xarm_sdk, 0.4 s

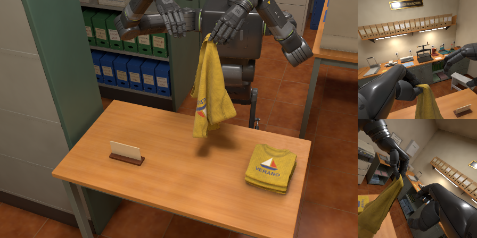R 477 -151 609, 34 25 -91, 74 52 42, 57, tips 15 11 124, 21 83 126, 4 83 126, -12 83 122, -28 85 109. L 497 -21 609, 21 -54 -82, -95 8 -30, 0, tips 16 -41 124, 22 -54 127, 4 -47 125, -12 -47 122, -28 -49 109. Base. Camera 1717 157 1260, -75 -20 -64, -22 98 -5
right.set_servo_cartesian([477.2, -151.5, 608.8, 155.3, -0.3, 125.4])
right.set_gripper_position(507)
right.move_thumb(14.6, 10.6, 124.2)
right.move_index(20.7, 82.9, 125.7)
right.move_middle(4.2, 82.7, 125.6)
right.move_ring(-12.5, 83.4, 121.8)
right.move_little(-27.8, 85.3, 109.2)
left.set_servo_cartesian([497.0, -20.8, 609.0, -160.1, -29.8, -105.2])
left.set_gripper_position(0)
left.move_thumb(16.1, -41.5, 124.4)
left.move_index(22.1, -54.0, 126.8)
left.move_middle(4.4, -46.8, 125.5)
left.move_ring(-12.3, -47.0, 121.9)
left.move_little(-27.6, -48.8, 109.3)
base.move(0.0, 0.0, 0.0)

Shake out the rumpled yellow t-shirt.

right.set_servo_cartesian([477.8, -150.9, 608.6, 155.3, -0.3, 125.4])
right.set_gripper_position(509)
right.move_thumb(14.8, 9.9, 124.1)
right.move_index(20.8, 83.7, 125.4)
right.move_middle(3.8, 82.6, 125.8)
right.move_ring(-12.5, 83.6, 121.8)
right.move_little(-28.3, 84.6, 109.4)
left.set_servo_cartesian([496.9, -20.9, 609.2, -160.1, -29.8, -105.2])
left.set_gripper_position(3)
left.move_thumb(21.4, -84.8, 96.6)
left.move_index(18.5, -24.0, 111.9)
left.move_middle(5.2, -34.0, 117.7)
left.move_ring(-12.3, -47.2, 121.9)
left.move_little(-27.6, -49.5, 109.2)
